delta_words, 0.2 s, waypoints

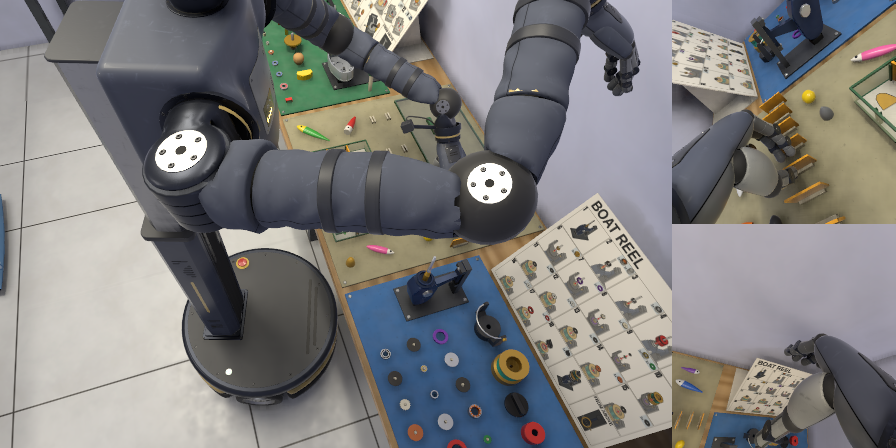R 370 459 553, 0 100 0, 100 0 -1, 96, tips 15 -12 123, 21 106 124, 4 106 125, -13 107 122, -28 104 102. L 293 950 700, -1 100 0, -31 0 95, 11, tips 15 -34 124, 24 -60 125, 7 -60 125, -10 -40 66, -22 -39 60. Base. Camera 1764, 2 85 53, 100 -3 0

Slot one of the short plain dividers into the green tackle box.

R right 0 L down 11 tipaway 0 open 1t500501500i500500500m500500500r500500500l500500500 B500500500
